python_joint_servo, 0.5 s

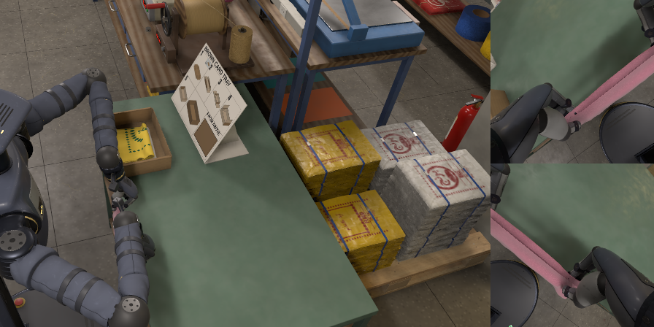R joints 89 50 -102 134 69 -75 81, 356 -131 898, -42 2 -91, 90 13 -42, 0, tips 16 30 124, 23 46 124, 5 45 124, -10 43 56, -22 41 51. L joints 93 37 -106 131 69 -74 93, 352 72 897, -42 -3 -91, -90 11 41, 0, tips 14 -34 125, 26 -47 125, 2 -48 124, -10 -43 56, -22 -41 51. Torso joints 676. Base. Camera 245 -1033 2270, 31 62 -72, 93 -34 11
right.servo_j([1.551, 0.875, -1.779, 2.334, 1.204, -1.308, 1.409])
right.gripper.move(0.000)
right.move_thumb(0.016, 0.030, 0.124)
right.move_index(0.023, 0.046, 0.124)
right.move_middle(0.005, 0.045, 0.124)
right.move_ring(-0.010, 0.043, 0.056)
right.move_little(-0.022, 0.041, 0.051)
left.servo_j([1.617, 0.646, -1.848, 2.287, 1.206, -1.290, 1.629])
left.gripper.move(0.000)
left.move_thumb(0.014, -0.034, 0.125)
left.move_index(0.026, -0.047, 0.125)
left.move_middle(0.002, -0.048, 0.124)
left.move_ring(-0.010, -0.043, 0.056)
left.move_little(-0.022, -0.041, 0.051)
torso.move(0.676)
base.move(0.000, 0.000, 0.000)

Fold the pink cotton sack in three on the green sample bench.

right.servo_j([1.502, 0.841, -1.800, 2.207, 0.890, -1.216, 1.406])
right.move_thumb(0.018, 0.053, 0.116)
right.move_index(0.020, 0.037, 0.120)
right.move_middle(0.005, 0.036, 0.119)
right.move_little(-0.021, 0.041, 0.052)
left.servo_j([1.599, 0.623, -1.910, 2.165, 0.898, -1.237, 1.625])
left.move_thumb(0.018, -0.060, 0.115)
left.move_index(0.020, -0.037, 0.120)
left.move_middle(0.005, -0.039, 0.119)
left.move_little(-0.022, -0.042, 0.050)
torso.move(0.674)
